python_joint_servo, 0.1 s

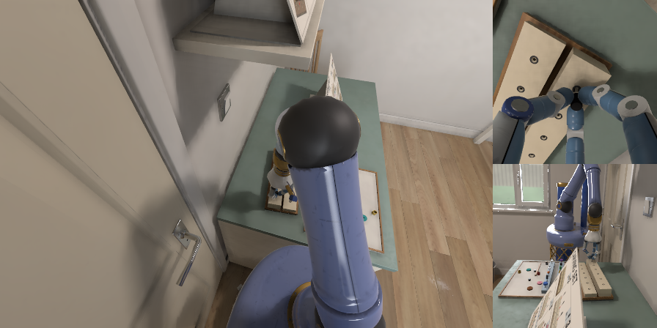R joints -47 32 -25 121 25 33 -92, 411 168 88, 0 0 -100, -9 100 0, 8, tips 0 -10 147, 11 6 147, -11 7 146. Torso joints 586. Base. Camera 11 172 782, 57 17 -80, 28 -96 0
arm.servo_j([-0.822, 0.556, -0.445, 2.109, 0.441, 0.568, -1.607])
arm.gripper.move(0.008)
arm.move_thumb(0.000, -0.010, 0.147)
arm.move_index(0.011, 0.006, 0.147)
arm.move_middle(-0.011, 0.007, 0.146)
torso.move(0.586)
base.move(0.000, 0.000, 0.000)

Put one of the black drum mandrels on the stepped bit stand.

arm.servo_j([-0.813, 0.568, -0.434, 2.109, 0.450, 0.554, -1.614])
arm.gripper.move(0.000)
arm.move_thumb(0.000, -0.006, 0.145)
arm.move_index(0.005, 0.003, 0.144)
arm.move_middle(-0.006, 0.004, 0.144)
